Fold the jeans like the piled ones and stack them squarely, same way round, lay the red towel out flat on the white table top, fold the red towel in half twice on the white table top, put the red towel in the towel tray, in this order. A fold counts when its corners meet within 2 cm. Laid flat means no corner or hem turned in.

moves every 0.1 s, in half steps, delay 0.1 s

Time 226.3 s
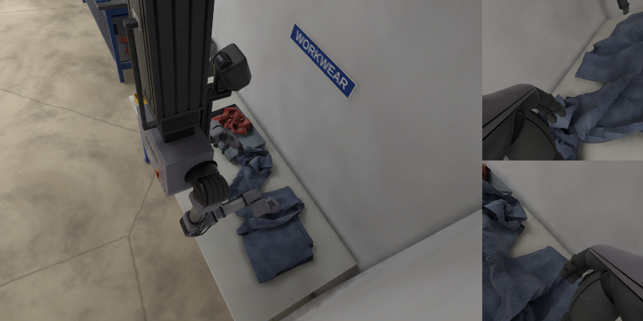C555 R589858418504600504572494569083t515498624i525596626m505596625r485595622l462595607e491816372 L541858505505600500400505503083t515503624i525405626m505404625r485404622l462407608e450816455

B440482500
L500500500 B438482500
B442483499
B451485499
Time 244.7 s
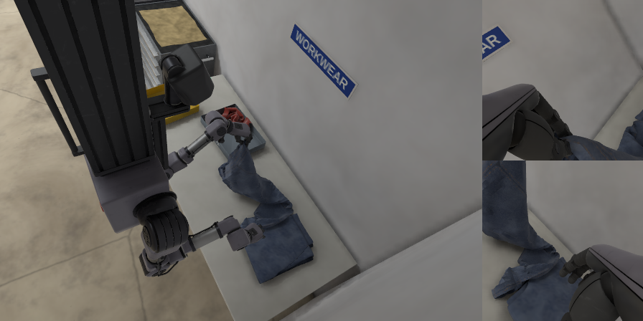C555 R561829373504600504573494569083t515498624i525596626m505596625r485595622l462595607e466787329 L553789475533594504406533490000t514461624i521450625m505449626r489453622l472452609e458783424

hold
hold
hold
hold
L497466501500500496500
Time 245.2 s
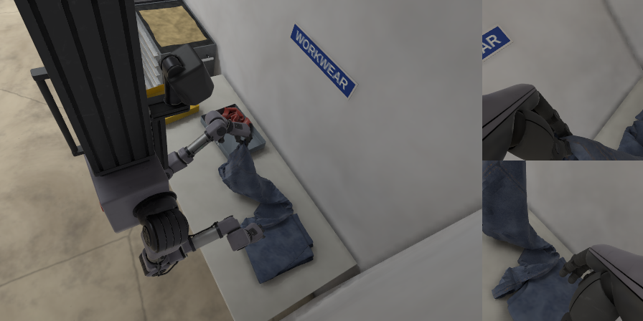C555 R562829373504600504572494569083t515498624i525596626m505596625r485595622l462595607e466787329 L553789475533594504406533490000t514461624i521450625m505449626r489453622l472452609e458783424

L496434503501502489500
L498418503502502488500
L498420503500502488500
L497420501501504487500
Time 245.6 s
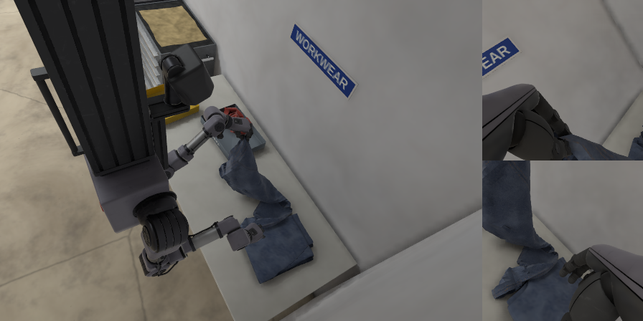C555 R561829373504600504572494569083t515498624i525596626m505596625r485595622l462595607e466787329 L553778475539592505408539491000t514461624i521450625m505449626r489453622l472452609e460782426

L496418503502504488500
L496420503500502488500
L497416505501502487500
L495420504502502488500
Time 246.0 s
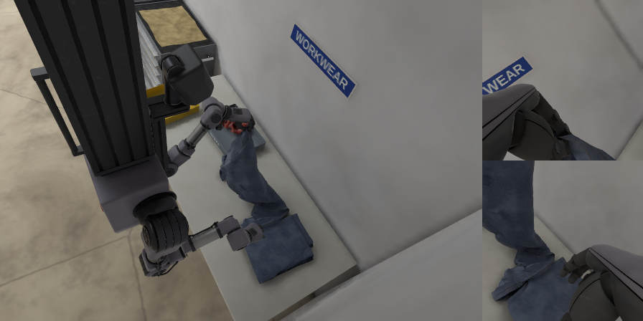C555 R561829373504600504572494569083t515498624i525596626m505596625r485595622l462595607e466787329 L552761476547588504412547493000t514461624i521450625m505449626r489453622l472452609e463780430

L496418503501502487500
L496416503501502487500
L496418503501504487500
L496418503502504488500
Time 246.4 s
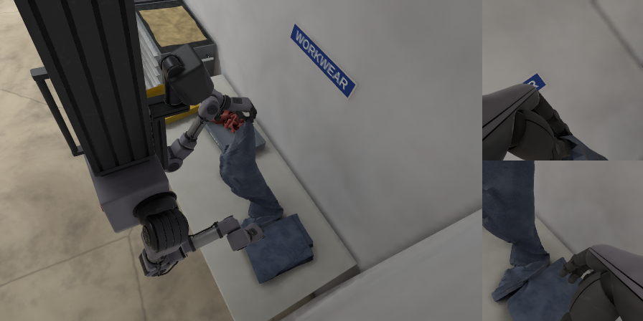C555 R561829373504600504572494569083t515498624i525596626m505596625r485595622l462595607e466787329 L552745476555584504417555494000t514461624i521450625m505449626r489453622l472452609e468778436

L496420503502502488500
L496420503501502487500
L496420503501502487500
L496418503500502488500
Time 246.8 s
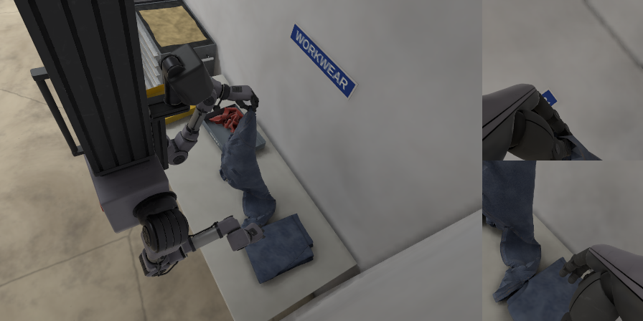C555 R561829373504600504572494569083t515498624i525596626m505596625r485595622l462595607e466787329 L551728477562578504422563497000t514461624i521450625m505449626r489453622l472452609e473773444

L496418503500502488500
L496418503501502489500
L495418502501502489500
L496416500500502488500
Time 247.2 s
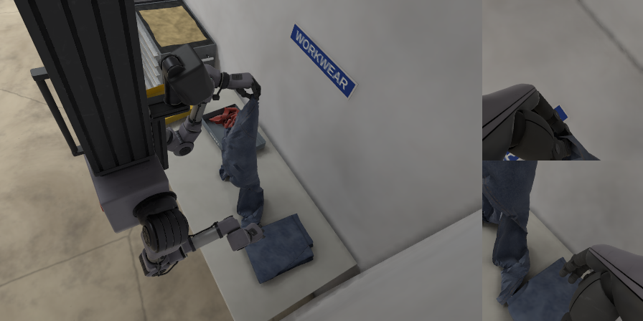C555 R561829373504600504572494569083t515498624i525596626m505596625r485595622l462595607e466787329 L551711477568573503427568498000t514461624i521450625m505449626r489453622l472452609e478766451

L495418502500500488500
L495416502501500489500
L495416502501500489500
L495420502501502489500
